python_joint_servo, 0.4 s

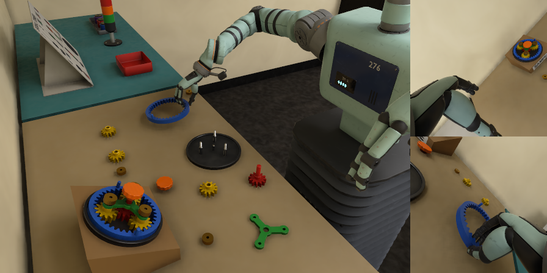R joints -11 82 3 127 62 -62 67, 403 -407 50, 8 -1 -100, 99 -9 8, 10, tips 13 28 104, 17 51 105, 3 50 105. L joints 87 94 -41 109 127 -109 75, 452 331 374, 0 0 -100, -100 0 0, 81, tips 13 10 103, 18 -89 104, 3 -90 105. Torso joints 265. Base. Camera 765 490 620, -35 -72 -60, -90 44 0
right.servo_j([-0.194, 1.427, 0.054, 2.215, 1.074, -1.082, 1.173])
right.gripper.move(0.010)
right.move_thumb(0.013, 0.028, 0.104)
right.move_index(0.017, 0.051, 0.105)
right.move_middle(0.003, 0.050, 0.105)
left.servo_j([1.513, 1.635, -0.715, 1.899, 2.222, -1.898, 1.305])
left.gripper.move(0.081)
left.move_thumb(0.013, 0.010, 0.103)
left.move_index(0.018, -0.089, 0.104)
left.move_middle(0.003, -0.090, 0.105)
torso.move(0.265)
base.move(0.000, 0.000, 0.000)

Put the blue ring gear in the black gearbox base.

right.servo_j([-0.248, 1.592, 0.198, 2.202, 1.393, -0.909, 0.794])
right.gripper.move(0.000)
right.move_thumb(0.014, 0.042, 0.099)
right.move_index(0.017, 0.041, 0.102)
right.move_middle(0.003, 0.043, 0.103)
